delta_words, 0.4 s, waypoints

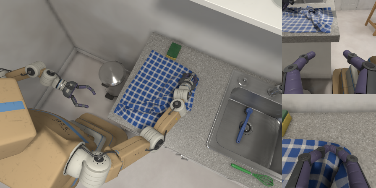R 315 1029 430, 43 57 70, 85 0 -53, 0, tips 0 -5 145, 0 6 146. L -270 1005 274, 81 47 -35, -40 0 -92, 66, tips 0 42 146, 0 -41 147. Camera 1956, 1 96 29, 100 -1 0

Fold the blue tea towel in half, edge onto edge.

R left 13 up 47 near 28 cw 2 open 11t500487501i500512500 L right 0 open 1t500500500i500500500
